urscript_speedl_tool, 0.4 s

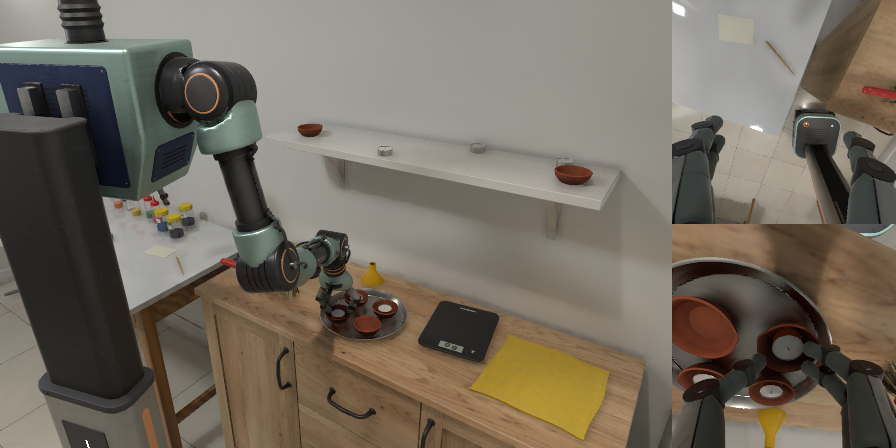R -7 787 1134, 7 96 26, -96 0 28, 38, tips 0 -28 145, 12 29 146, -12 26 146. L -603 561 1409, 0 100 0, 94 0 -33, 126, tips 0 75 145, 12 -74 147, -12 -74 147. Base. Camera 834, -1 43 91, 100 2 0

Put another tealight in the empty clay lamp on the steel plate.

speedl(in_tool([-0.039, -0.003, -0.118, 0.01, 0.00, 0.02]), a=5) # right
rq_move(168) # right
set_thumb([0.000, 0.000, 0.000]) # right
set_index([0.000, 0.000, 0.000]) # right
set_middle([0.000, 0.000, 0.000]) # right
speedl(in_tool([0.000, 0.000, 0.000, 0.00, 0.00, 0.00]), a=5) # left
rq_move(0) # left
set_thumb([0.000, 0.000, 0.000]) # left
set_index([0.000, 0.000, 0.000]) # left
set_middle([0.000, 0.000, 0.000]) # left
set_base([0.000, 0.000, 0.000])
